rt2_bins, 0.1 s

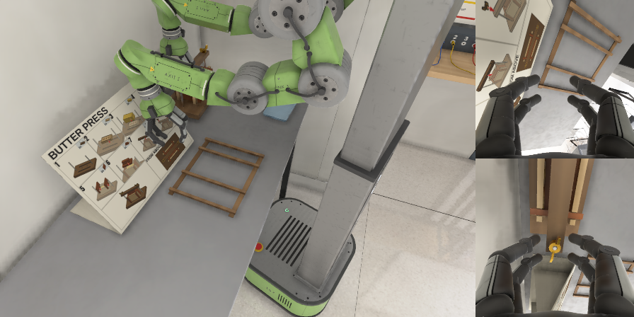R 585 69 171, -1 0 -100, -91 -41 0, 43, tips 18 -30 146, 18 30 146, -18 30 146, -18 -30 146. L 375 309 160, -27 -7 -96, -78 -57 26, 46, tips 18 30 146, 18 -31 147, -18 -31 146, -18 31 146. Base. Camera -200 742 819, 41 -54 -74, -79 -61 0

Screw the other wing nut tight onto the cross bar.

0 128 128 128 128 128 168 167 128 128 128 128 128 128 128 128 128 128 128 128 128 128 128 128 128 128 163 128 128 128 128 128 128 128 128 128 128 128 128 128 128 128
